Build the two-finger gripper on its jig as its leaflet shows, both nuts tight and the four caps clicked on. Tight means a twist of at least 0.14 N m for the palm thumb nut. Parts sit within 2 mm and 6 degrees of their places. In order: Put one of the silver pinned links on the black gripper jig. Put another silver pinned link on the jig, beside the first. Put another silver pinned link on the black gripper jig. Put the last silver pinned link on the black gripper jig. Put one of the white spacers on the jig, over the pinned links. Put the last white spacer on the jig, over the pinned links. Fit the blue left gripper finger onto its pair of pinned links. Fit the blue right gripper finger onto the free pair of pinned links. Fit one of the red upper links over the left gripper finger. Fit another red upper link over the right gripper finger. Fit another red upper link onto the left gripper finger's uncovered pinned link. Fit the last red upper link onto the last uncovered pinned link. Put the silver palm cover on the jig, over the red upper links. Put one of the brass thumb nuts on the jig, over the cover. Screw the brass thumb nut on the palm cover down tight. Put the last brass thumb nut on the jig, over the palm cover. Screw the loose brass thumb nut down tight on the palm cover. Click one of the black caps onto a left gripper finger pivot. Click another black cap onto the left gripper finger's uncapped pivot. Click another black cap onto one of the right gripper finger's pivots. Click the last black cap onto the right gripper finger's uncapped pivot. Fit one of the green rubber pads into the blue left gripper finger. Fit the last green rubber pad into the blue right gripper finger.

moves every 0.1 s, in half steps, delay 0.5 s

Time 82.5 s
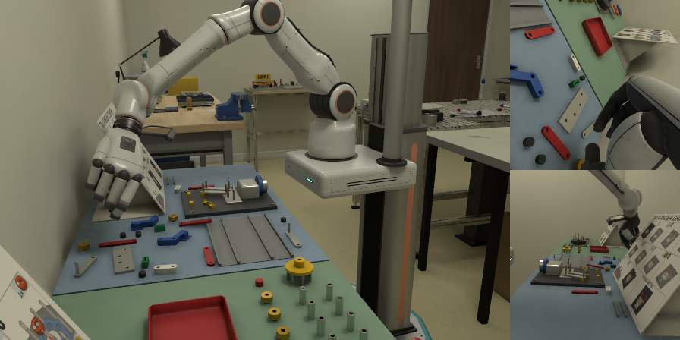C516 R416591472458589483541502409009t524545655i525589657m509562605r486557593l470555584e503484563

R491510468
R495510489
hold
hold
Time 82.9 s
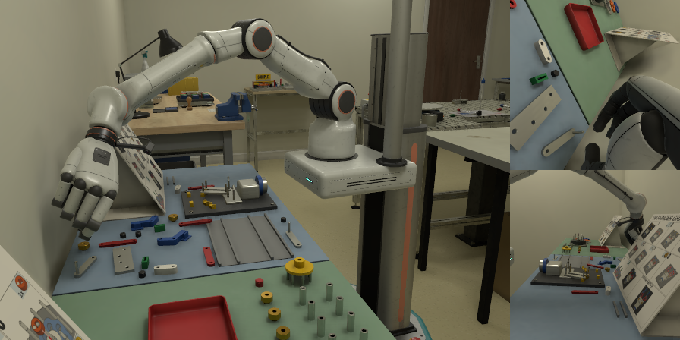C516 R411592451456587479544501410009t524545655i525589657m509562605r486557593l470555584e498497554

hold
hold
hold
hold
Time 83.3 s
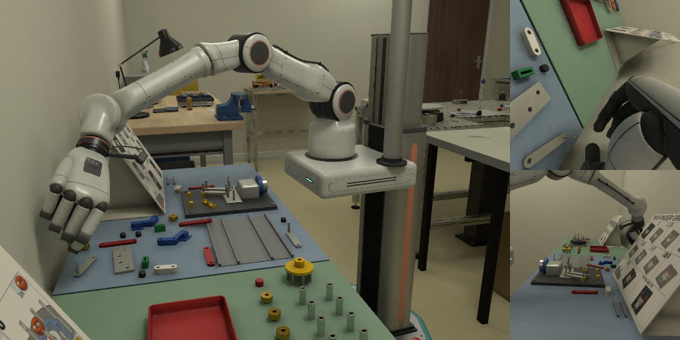C516 R409595444454586477546501411009t524545655i525589657m509562605r486557593l470555584e496505549

R500498504
hold
R500496504
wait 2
R503516501
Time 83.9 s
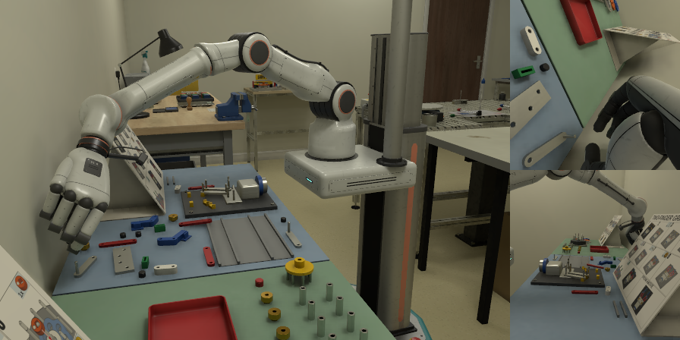C516 R409595444454586477546500411009t524545655i525589657m509562605r486557593l470555584e496505549

R504536500
R504548500
R504544502
R502532503
